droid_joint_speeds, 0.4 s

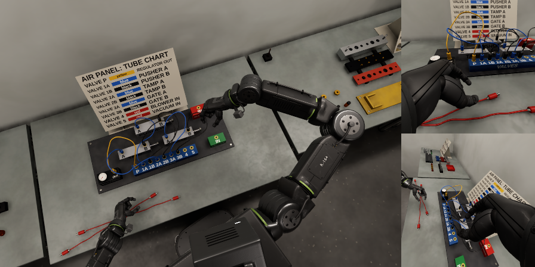R joints 125 77 -115 116 122 -56 6, 433 -219 380, -24 35 -91, 82 57 0, 15, tips 13 20 105, 13 58 105, 6 37 62, -8 34 55, -18 33 50. L joints 24 72 -68 120 12 -14 98, 399 179 85, 0 -64 -76, -100 3 -3, 14, tips 13 -21 104, 13 -58 105, 5 -37 62, -9 -34 55, -18 -33 50. Torso joints 848. Base. Camera 157 -1 1220, 29 -19 -94, -56 -83 -1

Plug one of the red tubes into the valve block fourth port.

[0.00, 0.00, 0.00, 0.00, 0.00, 0.00, 0.00, 0.82, 0.000, 0.000, 0.000, 0.000, 0.000, 0.000, 0.000, 0.000, 0.000, 0.000, 0.000, 0.000, 0.000, 0.000, 0.000, -0.11, -0.18, 0.06, -0.18, -0.08, 0.10, 0.01, 0.82, 0.000, 0.000, 0.000, 0.000, 0.000, 0.000, 0.000, 0.000, 0.000, 0.000, 0.000, 0.000, 0.000, 0.000, 0.000, 0.000, 0.000, 0.000, 0.000]
